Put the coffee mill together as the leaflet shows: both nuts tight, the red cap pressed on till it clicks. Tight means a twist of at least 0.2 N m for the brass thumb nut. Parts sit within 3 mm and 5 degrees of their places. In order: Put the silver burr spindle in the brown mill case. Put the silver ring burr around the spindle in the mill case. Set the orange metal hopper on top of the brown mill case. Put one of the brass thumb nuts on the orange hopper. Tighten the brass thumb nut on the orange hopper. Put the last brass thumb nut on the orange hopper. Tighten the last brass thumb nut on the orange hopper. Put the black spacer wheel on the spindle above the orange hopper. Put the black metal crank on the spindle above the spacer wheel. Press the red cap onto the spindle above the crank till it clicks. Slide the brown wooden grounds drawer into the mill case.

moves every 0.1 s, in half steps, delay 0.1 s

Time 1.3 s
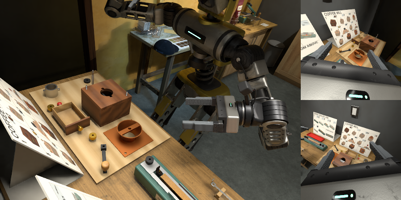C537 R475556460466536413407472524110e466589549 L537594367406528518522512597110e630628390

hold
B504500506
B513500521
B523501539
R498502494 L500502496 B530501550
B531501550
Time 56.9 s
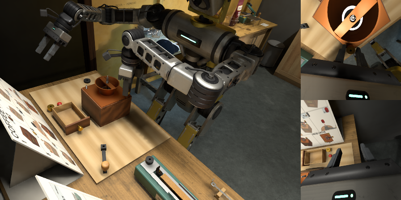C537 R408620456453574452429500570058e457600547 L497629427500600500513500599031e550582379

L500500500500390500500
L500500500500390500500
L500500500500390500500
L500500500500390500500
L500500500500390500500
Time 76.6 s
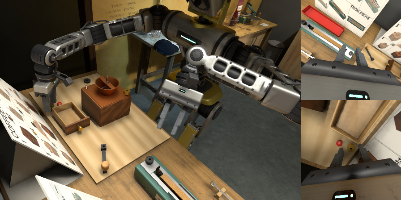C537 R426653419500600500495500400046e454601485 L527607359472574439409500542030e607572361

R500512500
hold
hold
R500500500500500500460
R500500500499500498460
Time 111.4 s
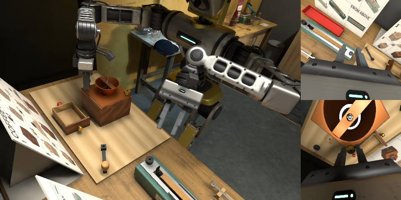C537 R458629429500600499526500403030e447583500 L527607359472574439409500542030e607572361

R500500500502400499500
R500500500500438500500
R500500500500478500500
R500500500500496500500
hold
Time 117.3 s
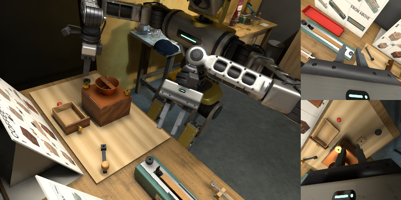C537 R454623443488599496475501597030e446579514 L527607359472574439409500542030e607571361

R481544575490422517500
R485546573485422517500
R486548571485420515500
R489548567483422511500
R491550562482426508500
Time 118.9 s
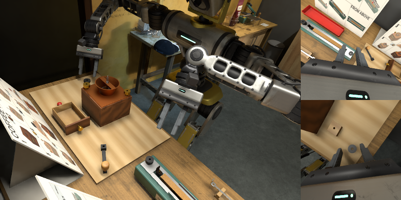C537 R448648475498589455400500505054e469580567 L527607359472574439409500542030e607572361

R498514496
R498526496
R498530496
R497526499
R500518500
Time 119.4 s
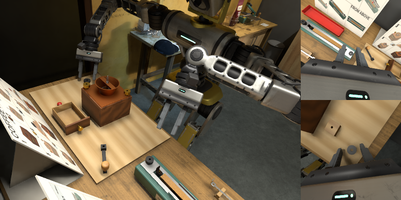C537 R448653474498589455400500504054e467581565 L527607359472574439409500542030e607572361

R500510500
hold
hold
R500498500500500500460
R500500500500500500460
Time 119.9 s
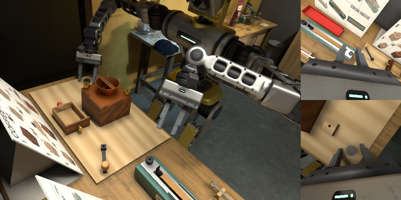C537 R448655474498589455400500505054e466581564 L527607359472574439409500542030e607572361

R500500500500500500460
R500500500500502500490
R500498500500500500490
R502486499500500500490
R504470494500500500490
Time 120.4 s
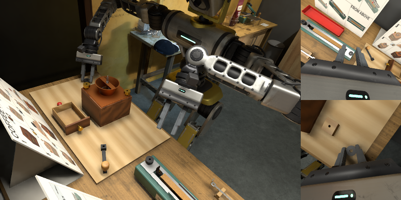C537 R448655474498589455400500505029e466581564 L527607359472574439409500542030e607572361

R514448477
R526432459
R535422444
R539420438
R542422435
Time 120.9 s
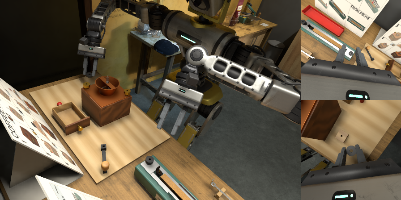C537 R453641466498589455400500505028e464581562 L527607359472574439409500542030e607572361

R543424432e453498433
R543424430e453488422
R543426430e453484413
R544428430e462480408
R545432431
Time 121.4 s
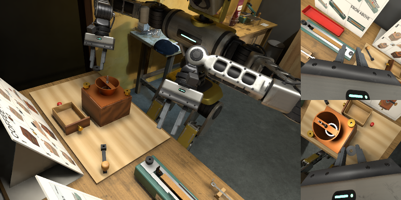C537 R464620448498589455400500505028e452580543 L527607359472574439409500542030e607571361

R540444440
R531464450
R517488469
R507506486
R503508497
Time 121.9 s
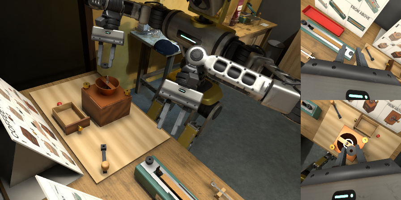C537 R473608433498589455400500505028e447575523 L527607359472574439409500542030e607571361

hold
R500502500
hold
hold
hold
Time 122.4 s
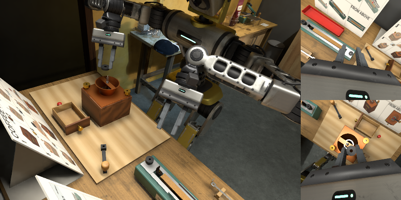C537 R474609433498589455400500505028e447576522 L527607359472574439409500542030e607571361

R505500491
R511500480
R514504470
R515508468
R511512478
R505516491
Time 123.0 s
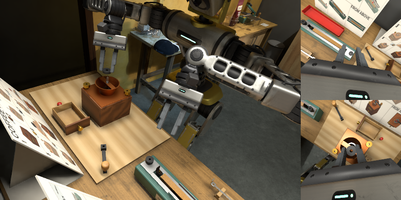C537 R476610427498589455400500505028e446576516 L527607359472574439409500542030e607571361

R502520499
R500524500
R500530500
R500532500
R500526500
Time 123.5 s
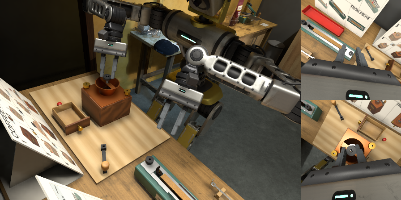C537 R477616426498589455400500505028e446579515 L527607359472574439409500542030e607571361

R503518501
hold
R500502500
hold
hold
R500502500500500500515 L491508504502496499509
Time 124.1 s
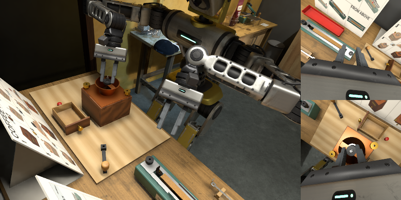C537 R477620426498589455400500505028e446581515 L527607359472574439409500542030e607571361

R500500500500500500513 L480516508506492498500
R500488500 L461530516511484495500
R498472501498502501500 L447542524515478494500
R492448501496510502500e501472502 L436552529519474494500
R484428504494518500500e502464506 L431556531519472494500
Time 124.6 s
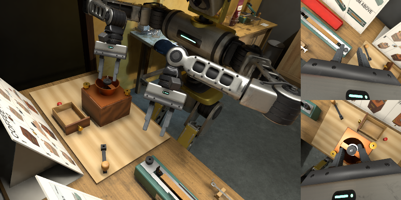C537 R477616427497589454400500506041e446580515 L517615363483580443404500529039e594573361

R468424511494520500500e502470521 L429558534522470495500
R446436522494522500500e505478537 L428558534523470497500
R426462531492522501500 L427556532522472500500
R411486537490524502500 L427558532522472500500
R406510539493524503500 L429560534520472502500
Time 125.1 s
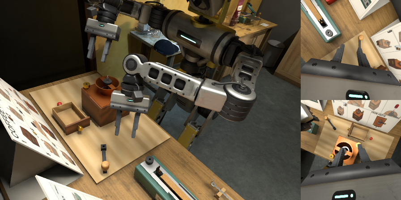C537 R463601432487585450403500526041e447573523 L498630372500591458400500502039e568580367

R405524537493524503500 L433562532520472502500
R408532538493526503500 L445558525519476503500
R408534538491526504500 L461550516514482503500
R408536540492524506500 L480534508508490503500
R408536540493524505500 L493522503503496503500
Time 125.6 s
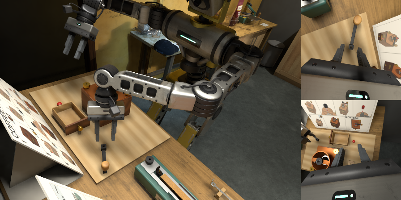C537 R438608442472581448412501548041e451579540 L484645378506596474402501480039e552589378

R408536540493524505500
R408536538492524506500
R414534538494524507500
R425528533494522507500
R445520523495516504500
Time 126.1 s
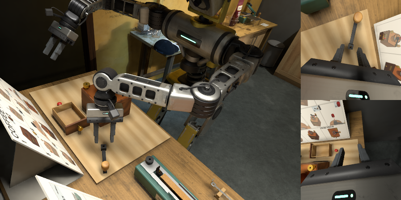C537 R414617453457576451425500566041e455582549 L484647379506597475402500479039e551591379

R465512515497510503500
R485506506
hold
R500500500
hold
L500502500
L499508498
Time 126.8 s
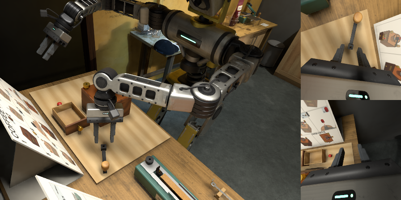C537 R408620456453574452429500570041e456583550 L484647378506597475402500479039e551590379

L498518496
L500530496
L501536497
L500530500
L498520501498500501500
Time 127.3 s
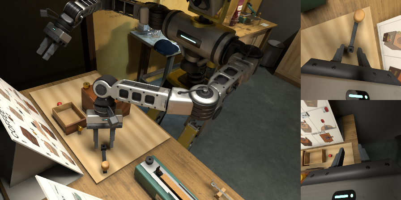C537 R408620455453574452429500570041e456583550 L484653378506597475402500479039e551593379

L500510500
hold
hold
L500500500500500500461
hold
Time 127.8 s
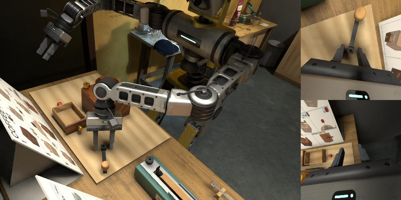C537 R408620455453574452429500570041e456583550 L484655378505596474402500479036e551595379

hold
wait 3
L500492500500502500500
L500484500500508500500
L500476504500518500500
L498474510500528500500
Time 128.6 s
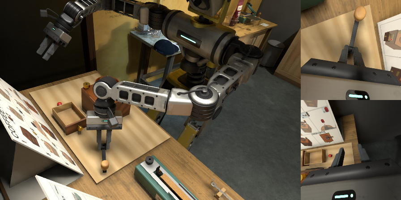C537 R408620455453574452429500570041e456583550 L483654378505596474402500482017e552594379

L496472512500534500500
L495472515500538500500
L494472518500538500500
L494472518500538500500
L495472519500538500500
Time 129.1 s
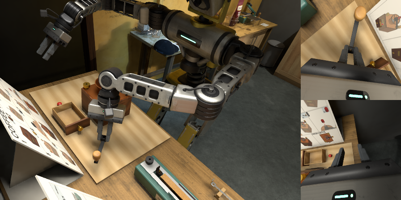C537 R408620455453574452429500570041e456583550 L483647381497596474401500513017e554590376

L496474521500540500500
L496474521500538500500
L495474519500538500500
L496476521500538500500
L497476523500538500500
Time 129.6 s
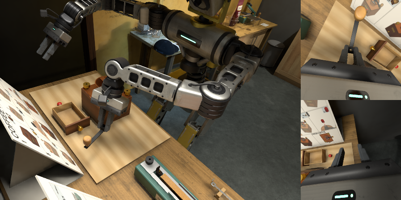C537 R408620455453574452429500570041e456583550 L481639387487596477412500547017e556586374

L497474523500538500500
L496474521500538500500
L496476521500538500500
L496476521500538500500
L495474524500540500500
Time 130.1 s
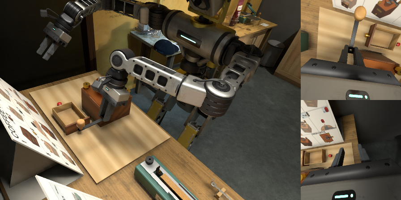C537 R408620455453574452429500570041e456583550 L480633393480597483434500575017e557583373

L495474526500540500500
L497476525500538500500
L497476523500538500500
L497476523500538500500
L497476525500538500500
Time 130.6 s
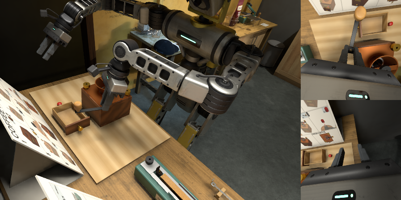C537 R408620455453574452429500570041e456583550 L479626399476597491466500594017e557580373

L497476525500538500500
L497476525500538500500
L497476525500538500500
L497476523500538500500
L497476525500538500500
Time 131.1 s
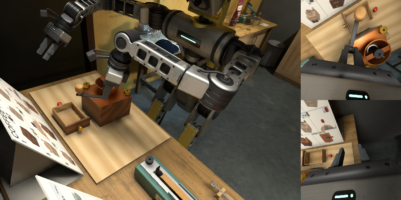C537 R408620455453574452429500570041e456583550 L478620406474597500501500600017e556578374

L497476525500538500500
L499476524501538502500
L499478524501538502500
L498478527500538500500
L498476527500538500500
